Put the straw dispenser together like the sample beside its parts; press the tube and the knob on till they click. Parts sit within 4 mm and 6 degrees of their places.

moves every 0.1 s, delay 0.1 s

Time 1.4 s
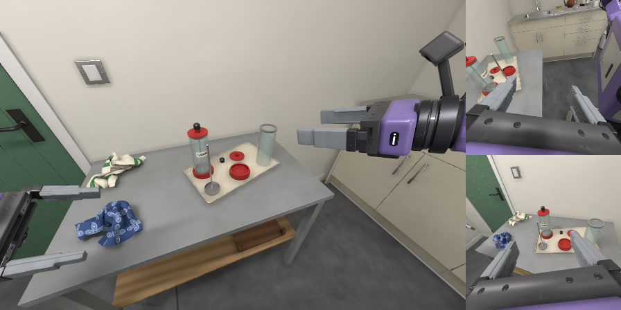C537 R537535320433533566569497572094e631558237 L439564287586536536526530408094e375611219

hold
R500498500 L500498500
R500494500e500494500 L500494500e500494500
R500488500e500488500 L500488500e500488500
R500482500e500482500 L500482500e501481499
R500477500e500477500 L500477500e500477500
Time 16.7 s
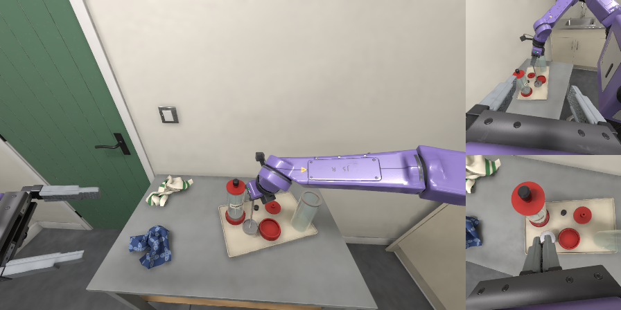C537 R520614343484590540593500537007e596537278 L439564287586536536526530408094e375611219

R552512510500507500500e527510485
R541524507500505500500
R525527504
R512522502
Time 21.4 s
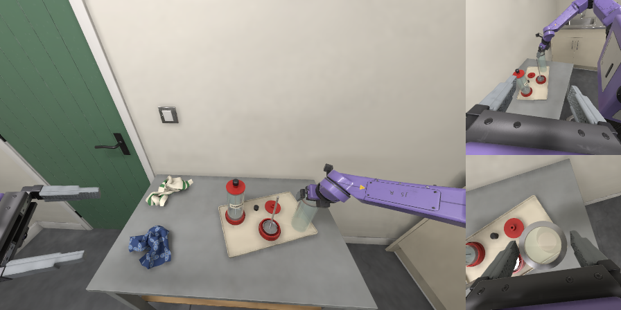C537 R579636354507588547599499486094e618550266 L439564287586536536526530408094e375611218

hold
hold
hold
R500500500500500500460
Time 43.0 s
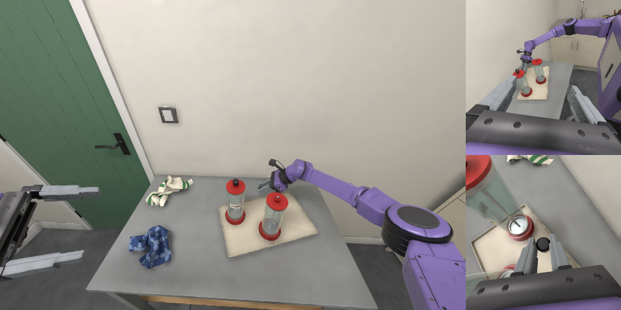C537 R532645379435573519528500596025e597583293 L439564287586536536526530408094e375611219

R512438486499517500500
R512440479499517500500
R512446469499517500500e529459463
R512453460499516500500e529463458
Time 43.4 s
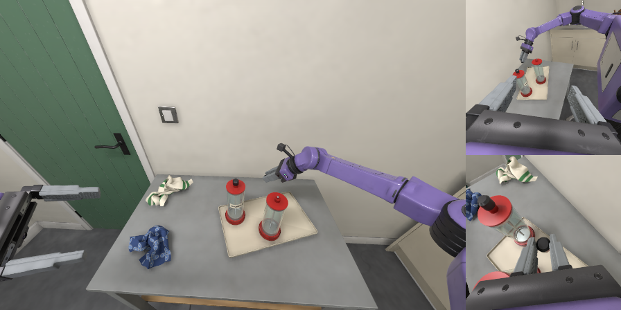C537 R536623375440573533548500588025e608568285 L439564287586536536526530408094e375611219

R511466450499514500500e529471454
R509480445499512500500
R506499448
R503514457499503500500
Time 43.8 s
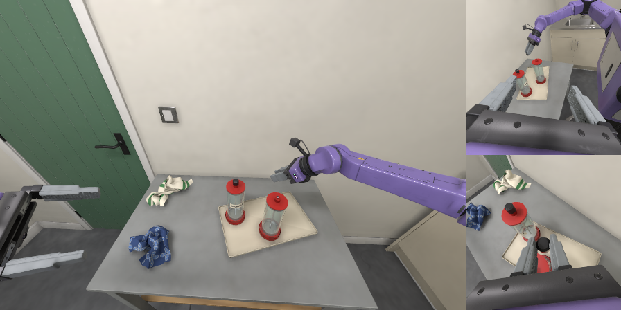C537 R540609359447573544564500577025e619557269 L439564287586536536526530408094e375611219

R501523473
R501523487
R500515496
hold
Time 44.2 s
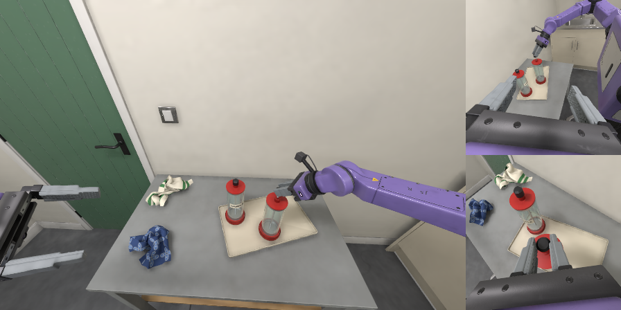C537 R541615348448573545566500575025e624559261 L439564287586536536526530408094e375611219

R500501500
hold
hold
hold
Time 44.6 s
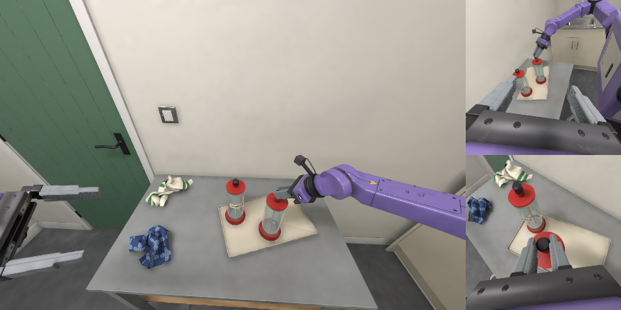C537 R541616347449573545566500575025e624559262 L439564287586536536526530408094e375611219

R501502500
R501504499
R501505499
R500506499
R500506500
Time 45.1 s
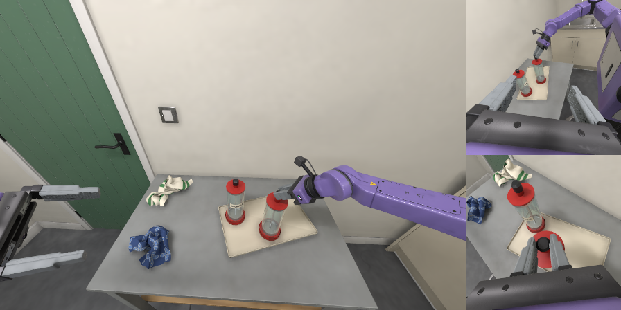C537 R541617347449573545566500575025e624560261 L439564287586536536526530408094e375611219

R500506500
R500506500
R500506500
R500506500
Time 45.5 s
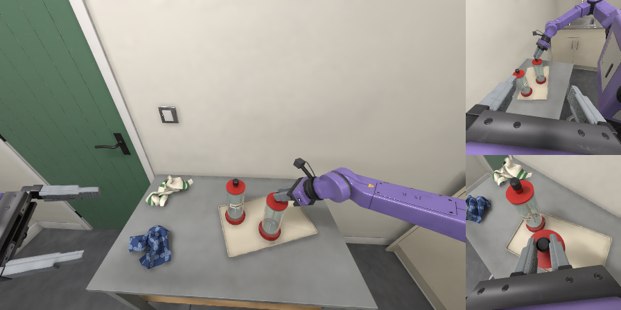C537 R541619347449573545566500575025e624560262 L439564287586536536526530408094e375611219

R500506500
hold
hold
hold
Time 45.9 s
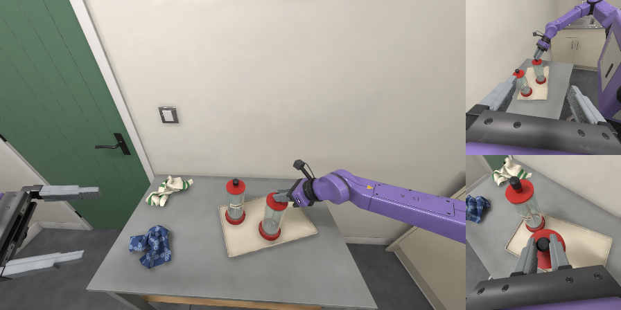C537 R541620347448573545566500575025e624561263 L439564287586536536526530408094e375611219

R501503500
R500501500
R500498500
R500497500
R500496500
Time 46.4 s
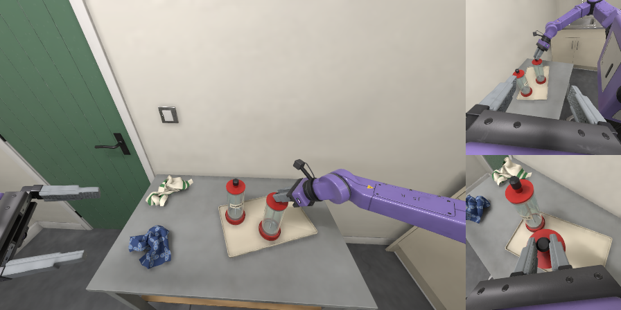C537 R541620347449573545566500575025e624560262 L439564287586536536526530408094e375611219

hold
hold
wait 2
R500502500
R500503500501500500519
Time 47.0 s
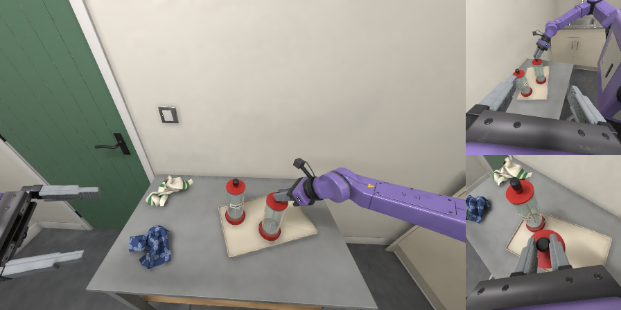C537 R541619347449573545566500575025e624560262 L439564287586536536526530408094e375611219

hold
hold
hold
hold
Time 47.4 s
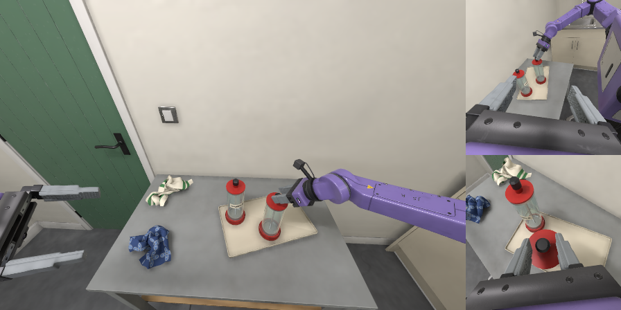C537 R541620347449573545566500575044e624560262 L439564287586536536526530408094e375611219

hold
R503493497500500500540
R506486492500500500540
R508477481500500500533
R508474470
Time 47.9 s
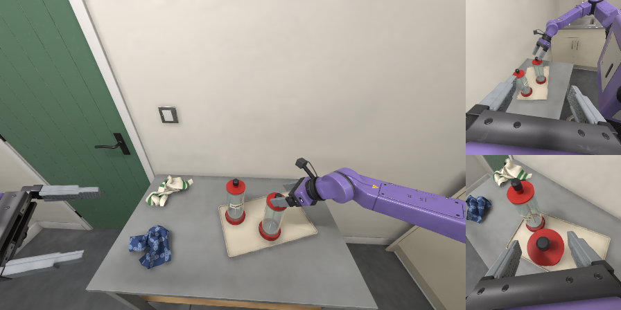C537 R542617345449573545566500575084e625560260 L439564287586536536526530408094e375611218

R506476458
R504481451
R502487450
R502493453499500500500
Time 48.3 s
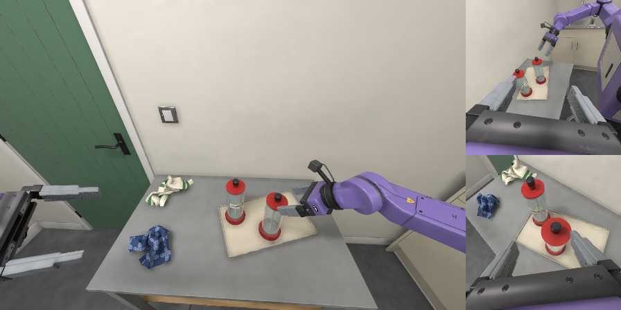C537 R544609331449573546566499575094e631565248 L439564287586536536526530408094e375611219

R502497462
R501499473
R501500485
hold
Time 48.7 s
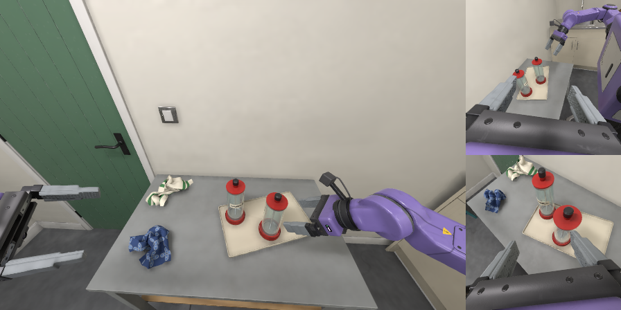C537 R545607318449573545566500575094e634575236 L439564287586536536526530408094e375611219

hold
hold
hold
hold
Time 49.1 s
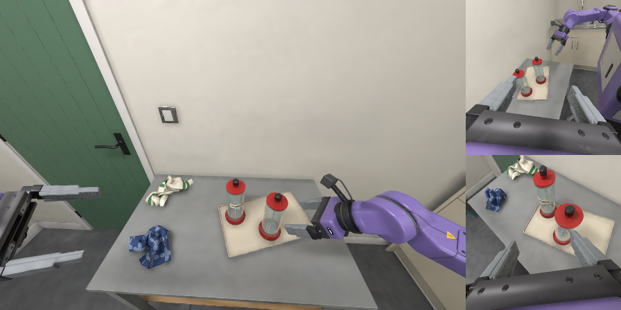C537 R545608317449573545566500575094e634576235 L439564287586536536526530408094e375611219

hold
hold
hold
hold
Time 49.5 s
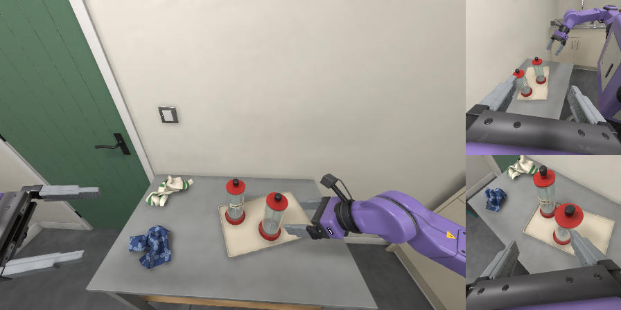C537 R545608317449573545566500575094e634576235 L439564287586536536526530408094e375611219

done
